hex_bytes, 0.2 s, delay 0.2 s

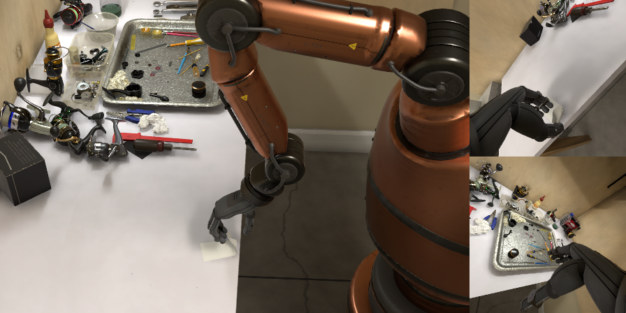R 14 815 1386, 0 100 0, -67 0 74, 81, tips 13 -10 103, 18 89 104, 3 90 105, -11 90 102. L -1 995 928, 10 100 0, 99 -10 -4, 31, tips 13 -18 104, 17 -61 105, 4 -61 105, -11 -62 103. Camera 1038, 0 66 75, 100 0 0

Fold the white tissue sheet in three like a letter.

8008008008008008000008008008008008008008008008008008008007EC7F97E383379ACBB781800800800800800800800800800800800800
